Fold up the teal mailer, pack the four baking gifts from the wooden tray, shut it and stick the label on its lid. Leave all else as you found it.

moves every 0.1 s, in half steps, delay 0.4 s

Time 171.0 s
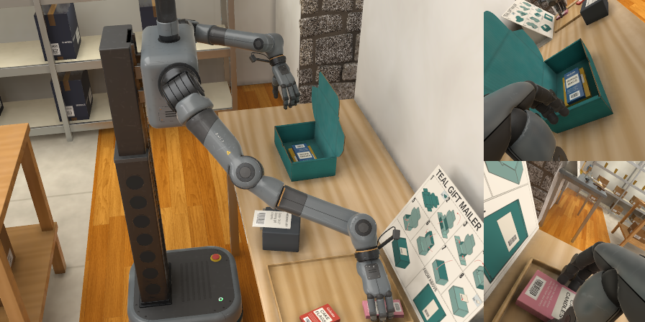C535 R586801504516599495504494400047t516513624i526576625m506577625r485576621e497739572 L530771733500600500453500588072t517498624i528409625m506409625r483409621e439721789

R497478506500498502500
R493458527500490500500
R487446555500482500500
R481448580500474500500
R480454594500470500500e425536488
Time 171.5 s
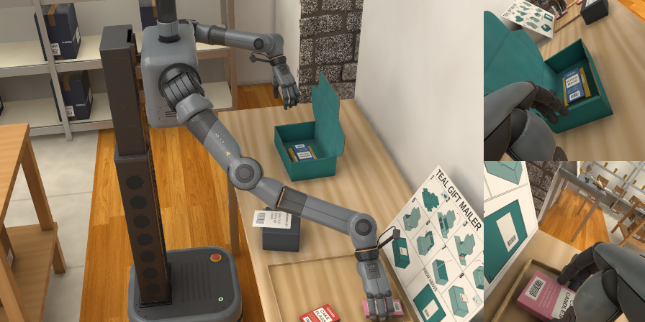C535 R585800504516599495504494400046t516513624i526576625m506576625r485576621e497739572 L531771732500600500453500588072t517498624i528409625m506409625r483409621e439721789

R479464600500468500500
R480470602500466502500
R478470602502468502500
R478470604502468500500
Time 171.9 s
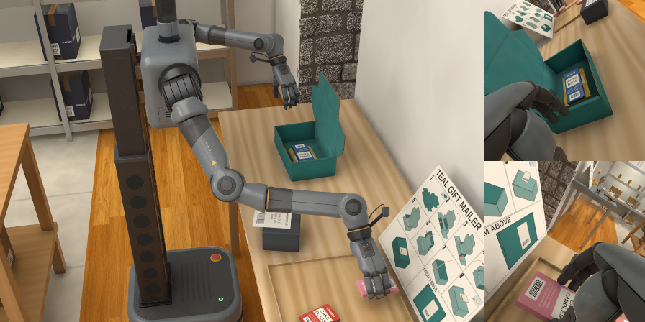C535 R583790517517599497518494402046t516513624i526576625m506576625r485576621e484746569 L530771732500600500453500588072t517498624i528409625m506409625r483409621e439721789

R478474604502468500500e457512500
R478478604502466500500e462508499
R476486603502466502500e465508503
R474494605502468500500e466510506
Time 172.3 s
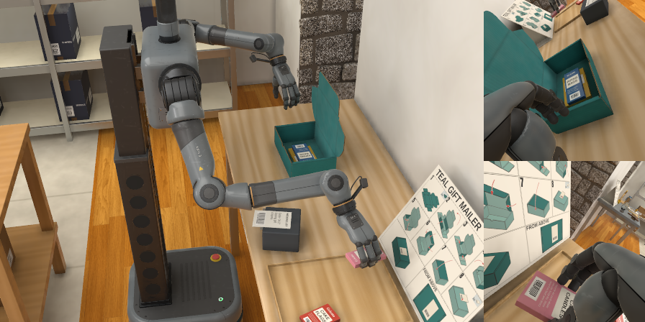C535 R578783539517599501541494409046t516514624i526576625m506576625r485576621e471752568 L531771732500600500453500588072t517498624i528409625m506409625r483409621e439721789

R473498607502468500500
R473498607500468500500
R474496605500468500500
R474498605502466500500
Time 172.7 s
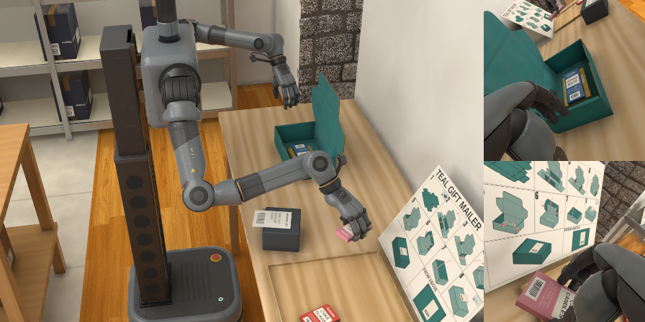C535 R573779561516599505562494422046t516514624i526576625m506576625r485576621e463755568 L531771732500600500453500588072t517498624i528409625m506409625r483409621e439721789

R472498605502468502500e487502502
R472498605502468500500
R474498605502468500500
R474498605502468500500
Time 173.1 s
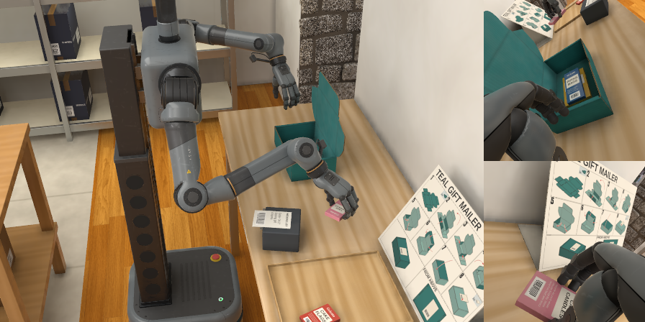C535 R567778584515599508579493439046t516514624i526576625m506576625r485576621e457757570 L531771732500600500453500588072t517498624i528409625m506409625r483409621e439721789

R476498603500468500500
R476498603500468500500e515504507
R478498604502468500500e523504508
R480500604502468500500e528506515
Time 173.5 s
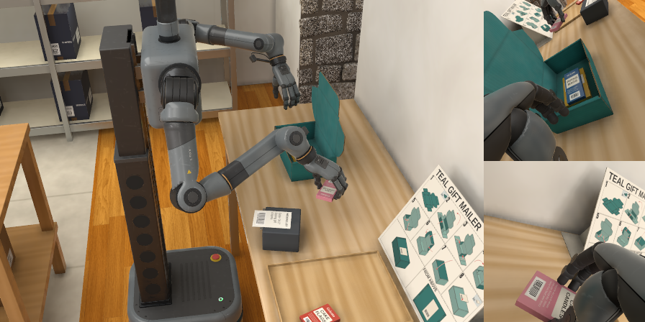C535 R561778607512599512591494459046t516514624i526576625m506576625r485576621e455758572 L530771732500600500453500588072t517498624i528409625m506409625r483409621e439721789

R482500606502468500500
R484500607502468500500
R484500605500468500500
R482498606500468500500
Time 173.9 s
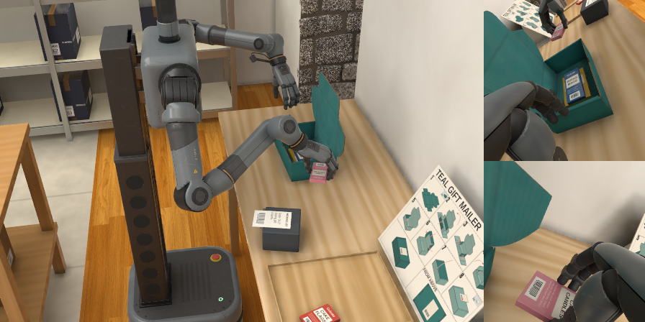C535 R556778629509599514598494482046t516514624i526576625m506576625r485576621e458759574 L530771732500600500453500588072t517498624i528409625m506409625r483409621e439721789

R482500604502472500500
R484502607502478500500
R488506606502488500500e542506557
R493508599
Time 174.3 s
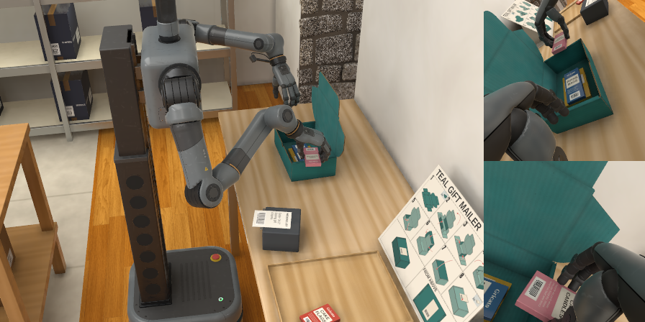C535 R552778653505599515600494506046t516514624i526576625m506576625r485576621e465761580 L531771732500600500453500588072t517498624i528409625m506409625r483409621e439721789

R496508573
R498504544500498500500
R499502518
R499500504
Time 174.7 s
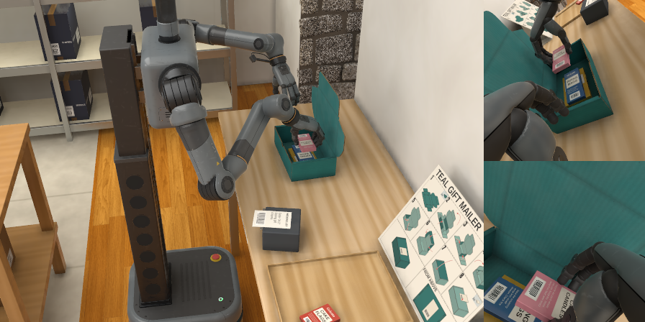C535 R549779676503599516598494519046t516514624i526576625m506576625r485576621e474763590 L530771732500600500453500588072t517498624i528409625m506409625r483409621e439721789

hold
hold
R500522500
R498548500
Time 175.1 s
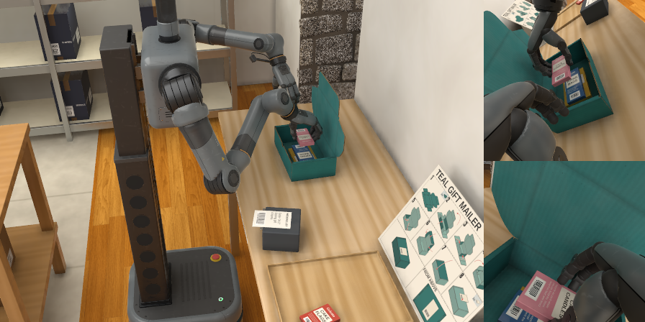C535 R549780684503599516598494520046t516514624i526576625m506576625r485576621e478763598 L531771732500600500453500588072t517498624i528409625m506409625r483409621e439721789

R498568500
R498574500
R498558500
R500534500t502517498i499491499m500495499r500499500
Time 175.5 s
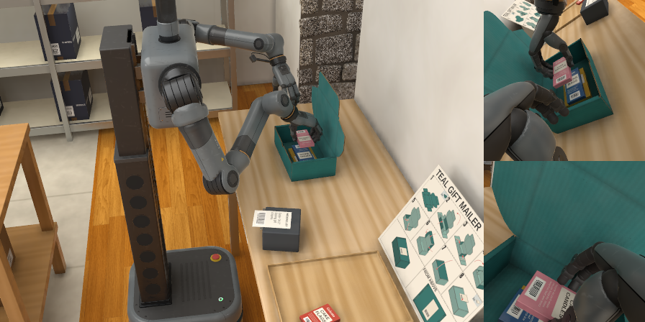C535 R549783684503599516598494520046t516514624i526576625m506576625r485576621e477764598 L531771732500600500453500588072t517498624i528409625m506409625r483409621e439721789

R500514500t501506500i500497500m500498500
Rt500499500i500501500m500501500r500501500
Rt500499500i500501500m500501500r500501500
Rt500499500i500501500m500502500r500502500
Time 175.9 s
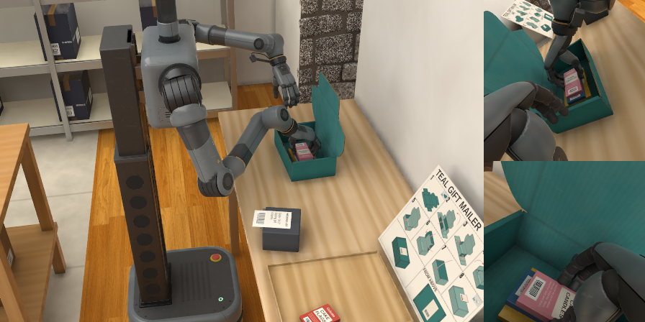C535 R548796684503599516598494520046t516513624i526576625m506576625r485576621e473765597 L531771732500600500453500588072t517498624i528409625m506409625r483409621e439721789

Rt500498500i500502500m500503501r500503500
Rt500496500i501506500m500508501r499506500
Rt500493500i501509500m500513501r499508500
Rt501496500m500514501
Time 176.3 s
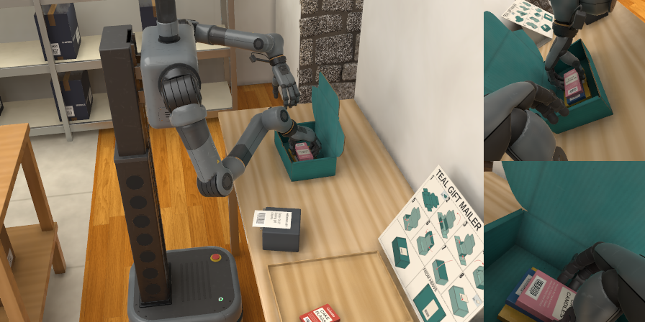C535 R549797684503599516598494520050t516511624i526578625m506577624r485578621e473765597 L530771732500600500453500588072t517498624i528409625m506409625r483409621e439721789

Rt501499500m500505500
Ri500501500m500499500
hold
Rt500501500m500498500
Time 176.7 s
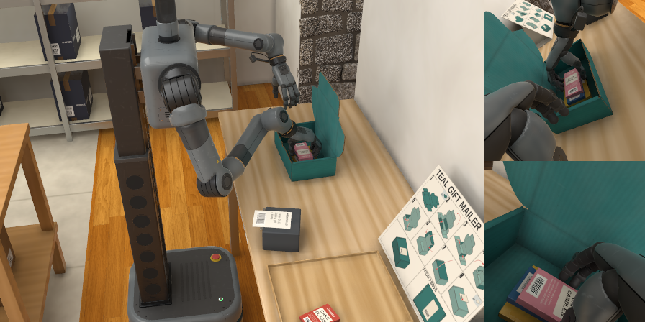C535 R548798684503599516598494520064t516506624i527585625m506587625r484585621e472765597 L530771732500600500453500588072t517498624i528409625m506409625r483409621e439721789

hold
hold
R498476500e509496498
R496452497e513494496
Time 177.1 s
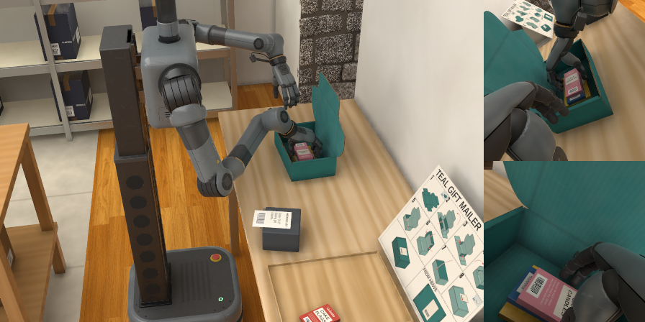C535 R548797684503599516598494520065t517506624i527587625m506588625r484587621e472765597 L530771732500600500453500588072t517498624i528409625m506409625r483409621e439721789

R497432485500504500500
R498424469500508502500t500499500r500501500
R499436441498512502500
R504456415495516503500i500501500m500501500r500501500
R509474400495520503500r500501500
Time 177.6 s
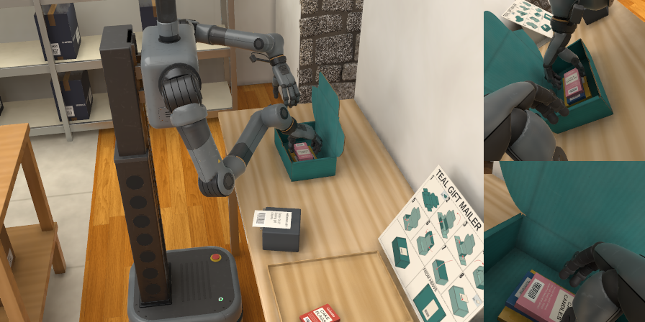C535 R548793684503599516598494520065t517506624i527587625m506587625r484587621e474764596 L531771732500600500453500588072t517498624i528409625m506409625r483409621e439721789

R512488394493522503500r500501500e478492453
R514496395493522503500r500501500
R518500396495522503500t500499500i500501500m500501500r500501500
R518500394495522503500
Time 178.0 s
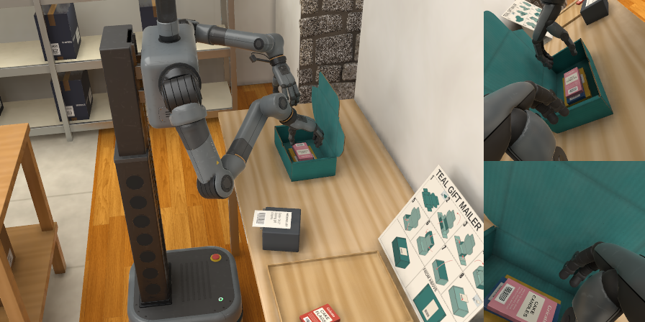C535 R548779672503599515599495511065t517506624i527587625m506587625r484587621e472764592 L530771732500600500453500588072t517498624i528409625m506409625r483409621e439721789

R516500393493520503500t500498500i500501500r500501500
R514500393493520503500e475486461
R510500394494522501500i500501500m500501500r500501500e473484462
R502500394494522501500r500501500e466486465
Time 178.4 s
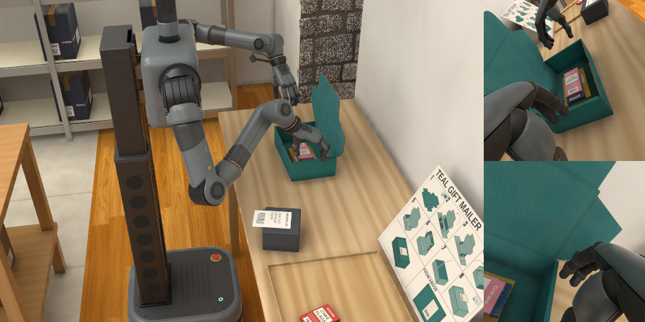C535 R551777649503599511600498495066t517505624i527588625m506588625r484589621e467762583 L531771732500600500453500588072t517498624i528409625m506409625r483409621e439721789

R496502395495522503500t500499500i500501500m500502500r500501500e463486470
R494500393495522503500r500501500e463486472
R494498393493522503500i500501500r500501500e464484475
R494500393493522503500r500501500e468484478
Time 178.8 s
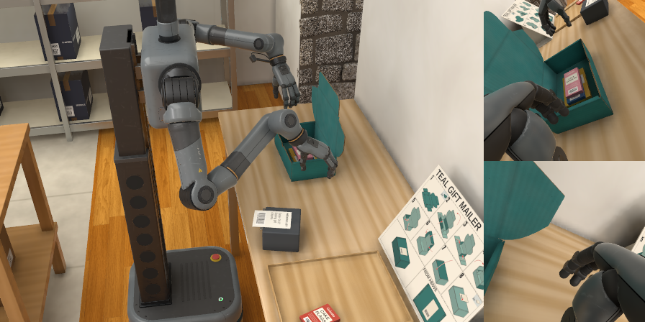C535 R554777626503600507598499479069t517504624i527589625m506589625r484589621e461759575 L531771732500600500453500588072t517498624i528409625m506409625r483409621e439721789

R494500393493522503500t500499500i500501500m500501500r500501500e469486480
R494500395494520501500r500501500e473486481
R494500393494520501500t500498500i500501500r500501500e477486481
R492502393495522503500e481488484
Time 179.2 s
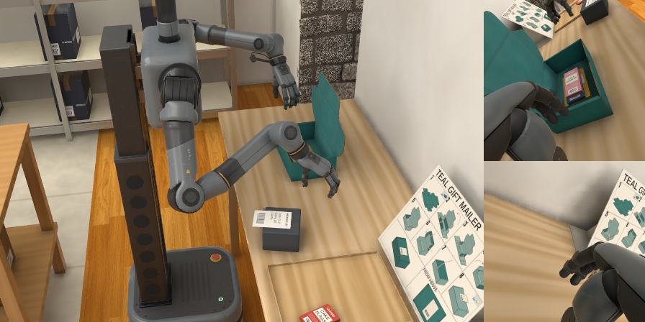C535 R553777602502600504593500463071t517503624i527590625m506591625r484590621e452756568 L530771732500600500453500588072t517498624i528409625m506409625r483409621e439721789

R492500393495522503500i500502500m500501500r500501500e486488487
R494500393495522503500e490488488
R494502393493522503500t500499500m500501500r500501500e494488489
R494506395493522503500r500501500e496490489
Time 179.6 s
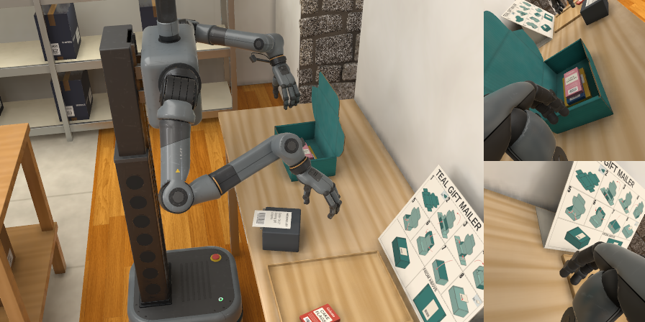C535 R552777579501600500586499449073t517502624i528591625m506592625r483592621e446753564 L530771732500600500453500588072t517498624i528409625m506409625r483409621e439721789

R494510395494522501500m500501500r500501500e498490487
R494512395494520501500r500501500
R494514393495520503500t500499500i500501500m500502500r500501500
R494514393495522503500r500501500
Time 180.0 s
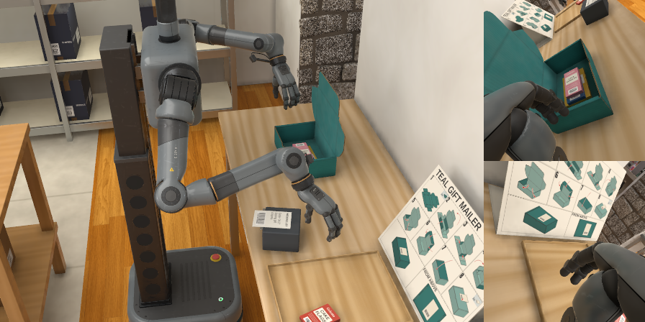C535 R550778556498600497577500436075t517501624i528593625m506592625r483592621e444750562 L531771732500600500453500588072t517498624i528409625m506409625r483409621e439721789

R494516393494522501500i500502500r500501500
R494516395494522501500r500501500e519486485
R493514397493522503500r500501500
R495512407494518501500
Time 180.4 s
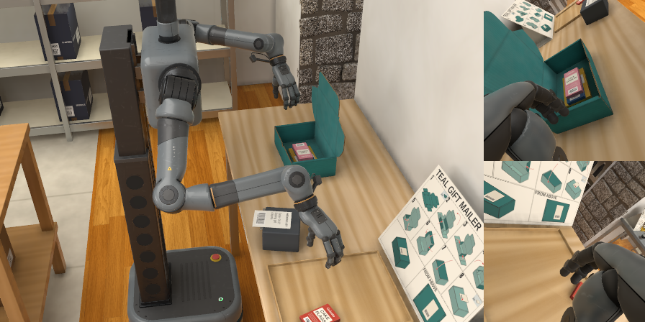C535 R549780532495600494566499425077t516500624i528593625m506593625r483593621e445748559 L530771732500600500453500588072t517498624i528409625m506409625r483409621e439721789

R496510426496514501500
R498504459496508501500
R500500488
hold
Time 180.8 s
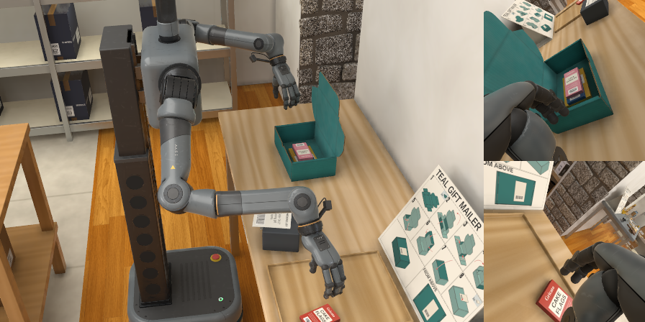C535 R547784509492599492552497415079t516499624i528595625m506594625r483595621e450746556 L530771732500600500453500588072t517498624i528409625m506409625r483409621e439721789

hold
R500514500498500502500t501501500i500499500m500499500r500499500
R498532498497502506500t501502500i500501500m500500499r500496500
R496550497495502507500t500508501i500497501m500498500
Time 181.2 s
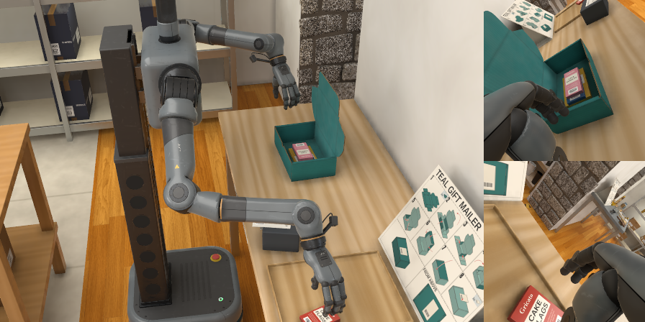C535 R547785499491599491547496412079t516499624i528595625m506595625r483595621e453744555 L531771732500600500453500588072t517498624i528409625m506409625r483409621e439721789

R498560500494500509500t500503500i500497500m500496500r500497500
R498558500495500507500t500502499i500498499m500496500r500498500
R498548500
R498530500i500498500
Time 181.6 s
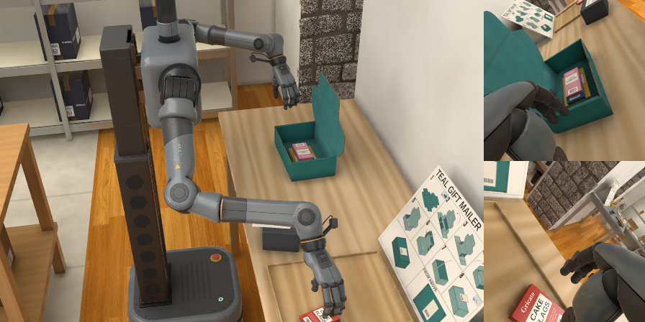C535 R546788499489599489546495411078t517500624i528595625m506594625r483593621e454745556 L530771732500600500453500588072t517498624i528409625m506409625r483409621e439721789

R498516500i500497500
hold
hold
Rt500500501
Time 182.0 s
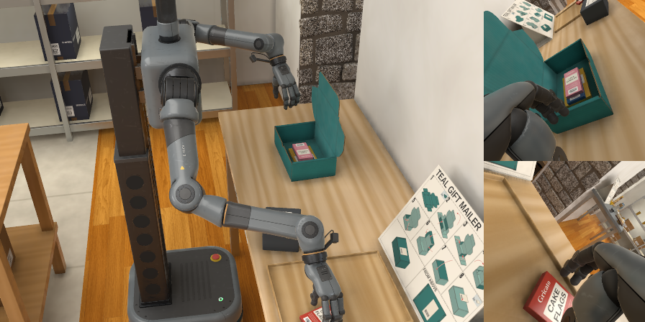C535 R546800498484598486546494411070t517504623i528592625m506590625r484590621e456747558 L531771732500600500453500588072t517498624i528409625m506409625r483409621e439721789

Rt500508501i500495500m500494500r500495500
Rt501513500i499489500m500489500r501489500
R498508500t501512500i499488500m500488500r501488500
Rt501511500i499488500m500488500r501488500
Rt501501500i500499500m500501500r500495500
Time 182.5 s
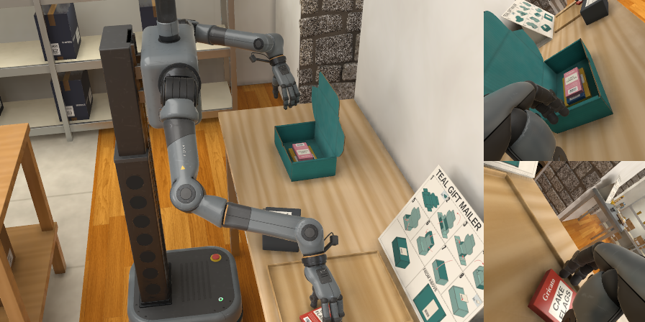C535 R546801498484598486546495411069t516504623i527589625m506590625r484590621e457747558 L530771733500600500453500588072t517498624i528409625m506409625r483409621e439721789

Rt502509499i500498499m500500499
Rt503518499i500494499m500498499
Rt503523498i499490499m500495499
Rt503521498
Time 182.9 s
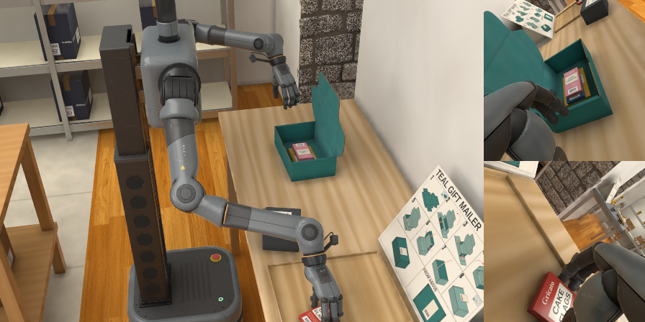C535 R546801499484598486546495411054t515509624i526579625m506579625r485577621e457748559 L530771733500600500453500588072t517498624i528409625m506409625r483409621e439721789

Rt503522497i499488498m500493499r500498500
Ri499487498m500492499
Rr500498500
Rm500493499
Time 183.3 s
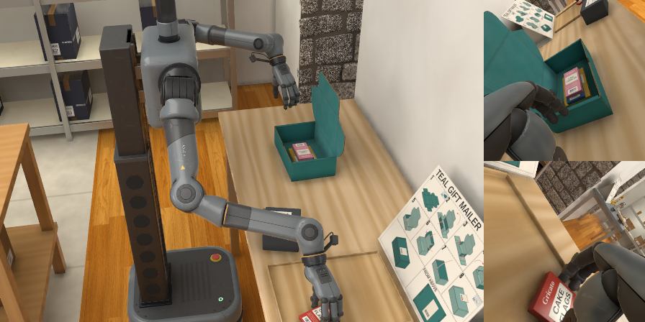C535 R546801499484598486546495411053t515511623i526579625m506580624r485575621e457748559 L530771733500600500453500588072t517498624i528409625m506409625r483409621e439721789

R498498498
R498484500e492490490
R496468509498492500500e478488488
R492456531500482500500
R488452551500474500500
R488458565500466500500
R494468572500462500500
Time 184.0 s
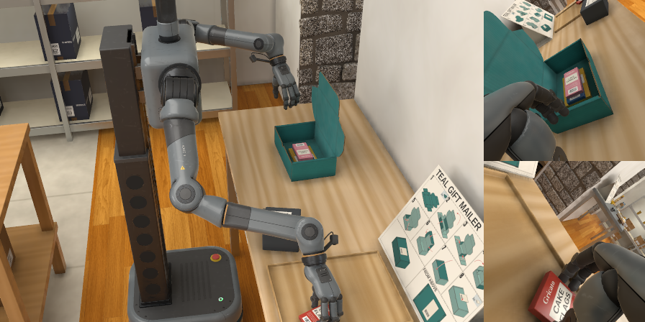C535 R546800499484598486546494411051t515511623i526579625m506579625r485573621e456747558 L531771732500600500453500588072t517498624i528409625m506409625r483409621e439721789

R506474573500462500500
R514476574502462502500
R518478575502462502500
R522480576500462500500e488484488
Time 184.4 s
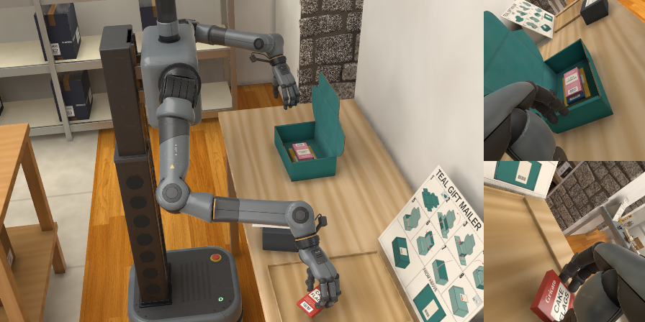C535 R544791508487598482562494421050t515512623i527579625m506577624r485573621e446745556 L530771732500600500453500588072t517498624i528409625m506409625r483409621e439721789

R522480576500462500500
R521480573502462500500
R521480573502462500500
R520482575502462500500
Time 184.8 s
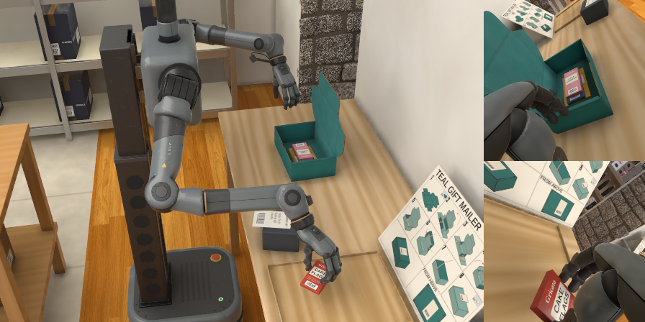C535 R546785524492598479581494442050t515512623i527579625m506577624r485573621e439743555 L531771732500600500453500588072t517498624i528409625m506409625r483409621e439721789

R516484574502462500500
R512490578502462498500
R505494578500462498500
R503496578500462500500
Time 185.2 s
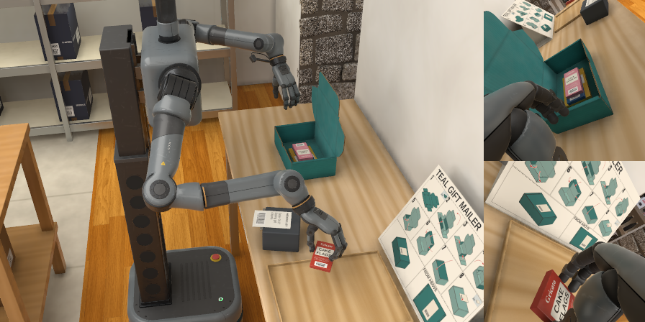C535 R551781540498598478594494468050t515512623i527579625m506577624r485573621e439740553 L530771732500600500453500588072t517498624i528409625m506409625r483409621e439721789

R501498578502464500500
R503500578502464500500e510482488
R503500580502462500500
R501498578500462500500
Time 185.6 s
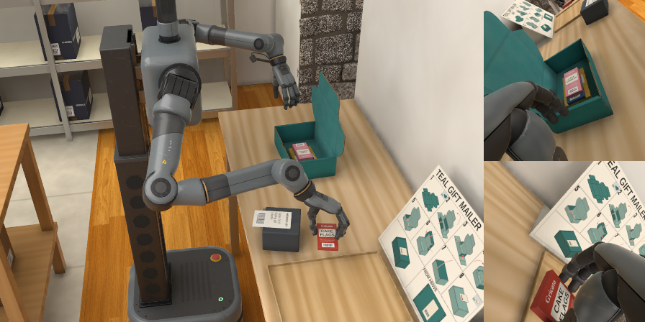C535 R554779557505598478600494496050t515512623i527579625m506577624r485573621e439737551 L531771732500600500453500588072t517498624i528409625m506409625r483409621e439721789

R501498578500462500500
R501498578502462500500
R503498578502462500500
R503498578502462500500
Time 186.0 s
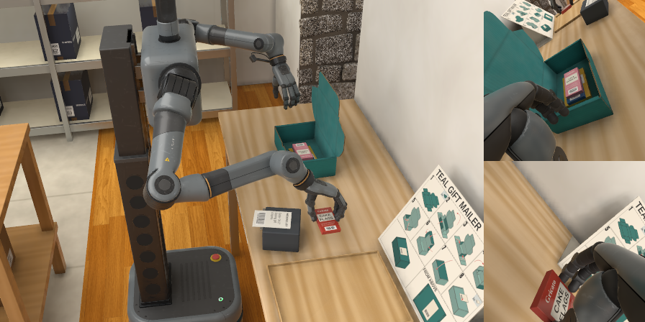C535 R555779574510598481597495524050t515512623i527579625m506577624r485573621e441734548 L531771732500600500453500588072t517498624i528409625m506409625r483409621e439721789

R501498578502462500500
R501498578502464498500
R503498578500462498500
R503498578500462500500
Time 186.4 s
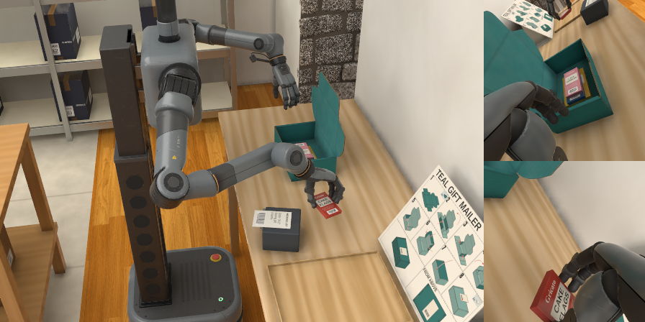C535 R556778591515598484586495550050t515512623i527579625m506577624r485573621e448731546 L530771732500600500453500588072t517498624i528409625m506409625r483409621e439721789

R501498578502462500500
R499500577502462500500
R496500577502462500500
R491498578502462500500
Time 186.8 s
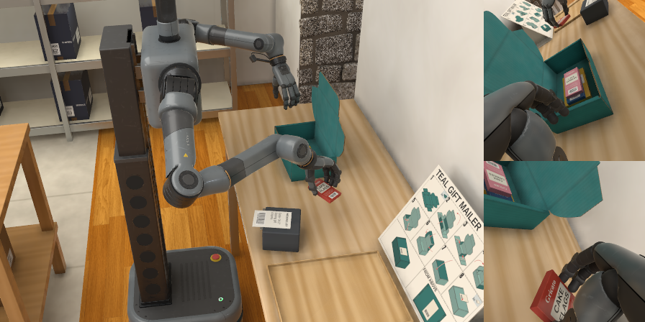C535 R556778608519598489569495573050t515512623i527579625m506577624r485573621e457730546 L530771732500600500453500588072t517498624i528409625m506409625r483409621e439721789

R487498577502462500500
R485500577500462500500
R485500577500464500500
R488498575502464500500
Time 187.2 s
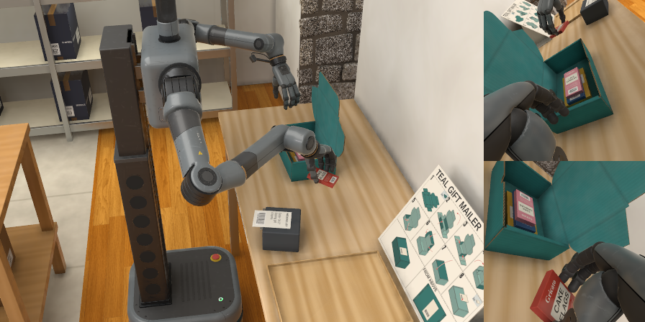C535 R556778625521598495545495589050t515512623i527579625m506577624r485573621e469730548 L531771732500600500453500588072t517498624i528409625m506409625r483409621e439721789

R487498577502462500500
R485500577500462500500
R487500579500464500500
R486500583502470500500
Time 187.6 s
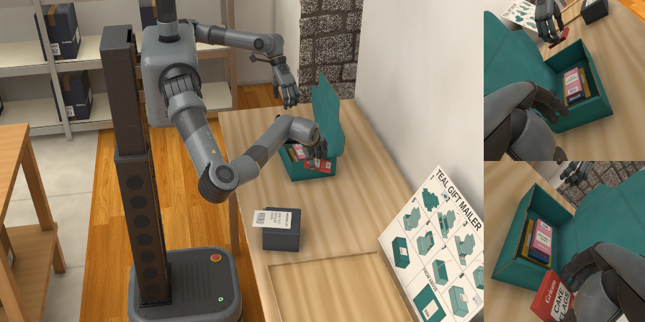C535 R553778642521598501518495598050t515512623i527579625m506577624r485573621e480732553 L531771732500600500453500588072t517498624i528409625m506409625r483409621e439721789

R485502589502480500500
R487506591500490500500
R487508589
R491506568
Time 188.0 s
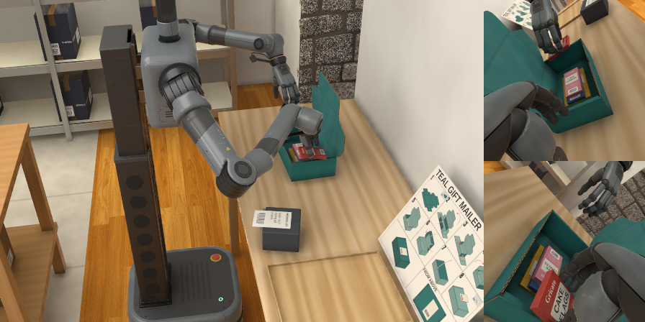C535 R551778660520598507490495599050t515512623i527579625m506577624r485573621e491735563 L531771732500600500453500588072t517498624i528409625m506409625r483409621e439721789

R495502536
R498500510
R498500500502500498500
hold
